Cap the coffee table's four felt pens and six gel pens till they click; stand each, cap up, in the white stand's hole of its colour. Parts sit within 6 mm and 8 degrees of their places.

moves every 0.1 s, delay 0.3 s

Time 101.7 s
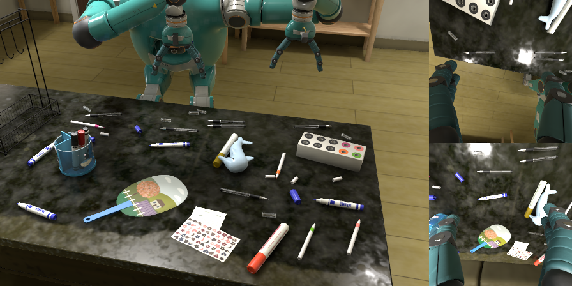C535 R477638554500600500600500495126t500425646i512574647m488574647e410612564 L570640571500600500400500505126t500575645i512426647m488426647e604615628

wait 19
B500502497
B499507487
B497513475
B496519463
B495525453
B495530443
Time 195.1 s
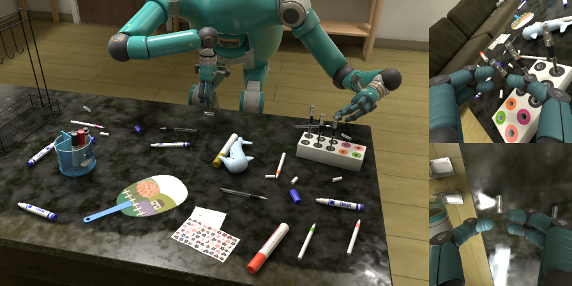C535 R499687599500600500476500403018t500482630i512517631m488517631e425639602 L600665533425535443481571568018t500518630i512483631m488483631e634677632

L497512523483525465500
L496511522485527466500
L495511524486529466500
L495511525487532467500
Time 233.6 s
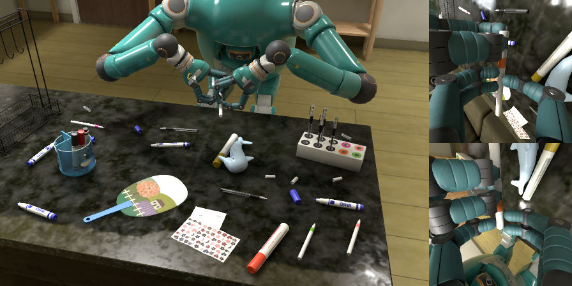C535 R510660554571571499429571501016t500483629i512516630m488515630e415653593 L508659542429570500570571500003t500510629i512491630m488490630e617650549

R500500501
R499500503
R497498503
R494494502 L500499501
R487492503500499501500t500502499i500499499 L505498501501498501500
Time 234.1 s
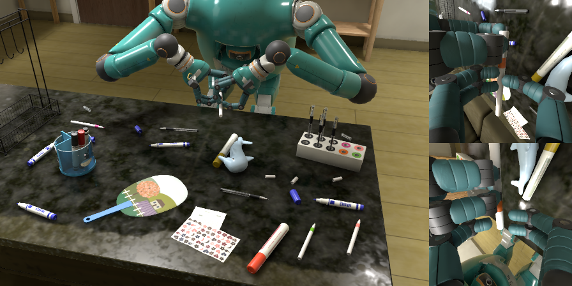C535 R510660555571571499429571501022t500480630i512519631m488519630e414653593 L508659542429570500570571500003t500510629i512491630m488490630e617650549

R479493505499498502500t500505498i500496498m500497499 L513495499502495502500
R467497509497497504500t500502499i500498499m500499500 L527490496505490504500
R454503515495495507500t500504498i500497499m500497499 L540483494508485507500
R449508519494493508500t500498501i500501501m500501501 L549479493509482508500
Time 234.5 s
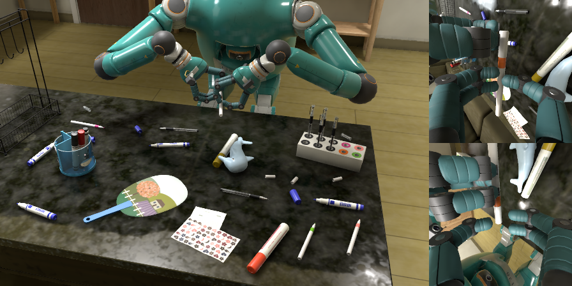C535 R506657556570571499429570500021t500481629i512519630m488519630e411651596 L510659542428570499570572502003t500510629i512491630m488490630e620650550

R450511520495492509500t500501500i500499500m500499500 L552479493510481509500
R451513520495492509500t500498501i500501501m500500501 L553480492511481510500e551485549
R448514522495492510500t500499501 L552480491511482511500e540495550
R447515523495491511500e481482549 L551479491511483511500e529509548
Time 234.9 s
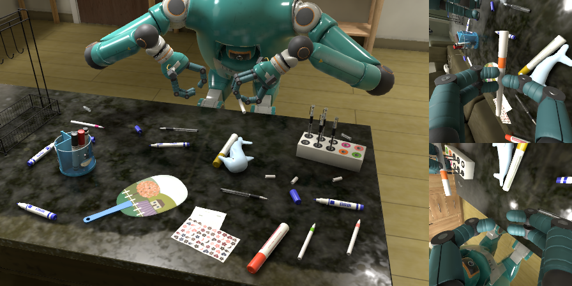C535 R487659563563578499423562489016t500483628i512516630m488517630e399645611 L527651539423563490559577525003t500511629i512491630m488491630e641644564

R448514523495491511500e486483547 L555479490512483513500e519523548
R448514522495491510500e490488545 L560478490513482514500e511530546
R445514521496490511500e494497543 L562478490513482514500
R443515521496490511500e499506540 L561478490513483515500
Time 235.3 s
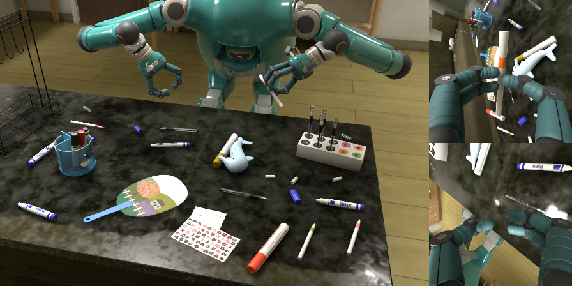C535 R464665572551586499417549475018t500482629i512517630m488517631e391637632 L549642535418553478537578551003t500511629i512491630m488491630e655647585

R445514521496490511500e503513535 L559478489514484516500
R447513522497491511500e503504534 L558479489514485517500
R446514523498491511500e501493539 L556480490513486517500
R445516525498490511500e502486540 L552485491513487517500
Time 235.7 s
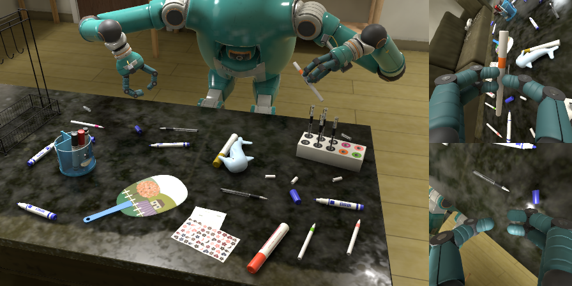C535 R441671582538593499415534460018t500482629i512517630m488517631e390639650 L575632531415540465504571571003t500511629i512491630m488490630e657656600

R447516524498490511500e504489536 L545498492513488518500
R448514523498490511500e506496531 L535515493513488520500
R446515524498489511500e507494530 L522538495513488521500
R446516524499490511500e507493528 L509554497513490520500
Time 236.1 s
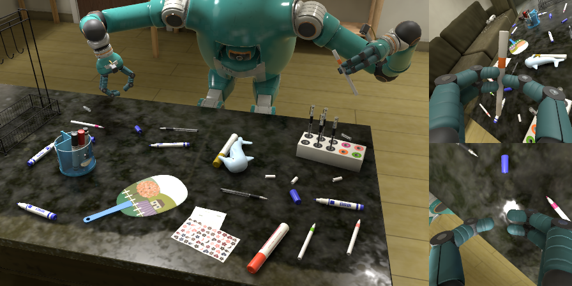C535 R418677592524597500418520447018t500482629i512517630m488517631e391636666 L598624527415526455473553581003t500511629i512491630m488490630e657661608

R450515522499491511500 L502562500513491520500
R457513518500492509500 L498562500512492520500
R469509513500494506500 L496555499509494516500
R481506508500497504500 L495545497506496511500
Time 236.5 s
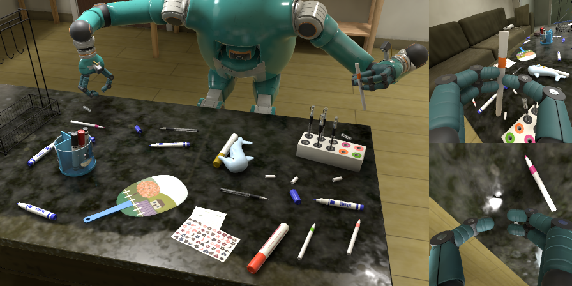C535 R395683602509600500425506434018t500482629i512517630m488517631e395634677 L606641525417511445448524582003t500511629i512491630m488490630e646677622

R491503503500499503500 L494535495504498506500
L494526495502499502500
L496516496
L498508498
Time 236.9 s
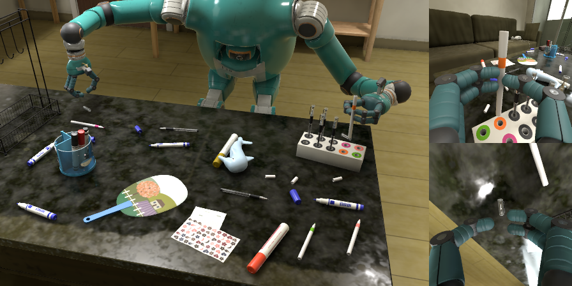C535 R383687607501600500430500429018t500482629i512517630m488517631e396635681 L605662524421500439439502579003t500511629i512491630m488490630e634687628

L499503500
hold
hold
hold
